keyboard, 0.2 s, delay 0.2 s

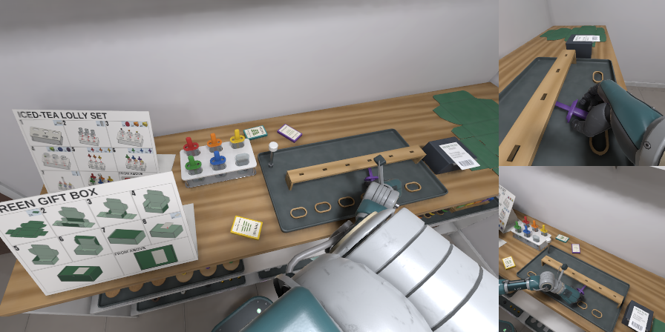R 450 682 411, -3 79 61, 100 0 5, 21, tips 15 22 125, 16 72 126, 7 44 74, -10 40 66, -21 39 60. Base. Head -34 54. Camera 1590, 0 81 58, 100 0 0

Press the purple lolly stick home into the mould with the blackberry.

> d1 f1 x1
